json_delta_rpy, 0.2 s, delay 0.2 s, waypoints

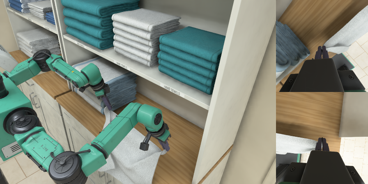R 469 -506 141, 40 -6 -92, 4 -100 8, 3. L 471 -130 142, 30 -9 -95, -61 -79 -11, 3. Camera -37 -865 810, 58 60 -55, 72 -69 0

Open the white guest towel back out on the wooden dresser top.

{"right": {"position": {"x": 80.0, "y": -12.9, "z": -35.7}, "rotation": {"roll": -1.6, "pitch": -3.9, "yaw": 0.0}, "grip": 0.06}, "left": {"position": {"x": 79.5, "y": -12.1, "z": -35.9}, "rotation": {"roll": -6.0, "pitch": -11.4, "yaw": 4.6}, "grip": 0.00}}
